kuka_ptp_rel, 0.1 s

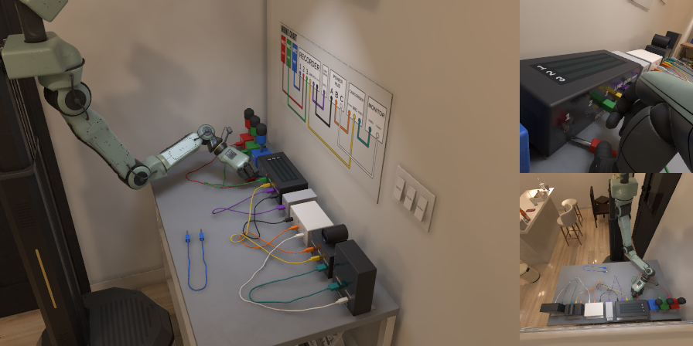R joints -24 20 84 -51 -83 96, 713 90 826, 46 -5 -89, 33 -92 22, 11, tips 23 35 129, 23 78 131, 8 52 89, -13 49 80. Torso joints 601. Base. Camera 211 -1566 1894, 26 81 -52, 95 -32 -1

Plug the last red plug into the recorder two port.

PTP_REL {A1 -0.02, A2 -0.02, A3 -0.14, A4 -0.02, A5 0.08, A6 0.14}
GRIP(10.4)
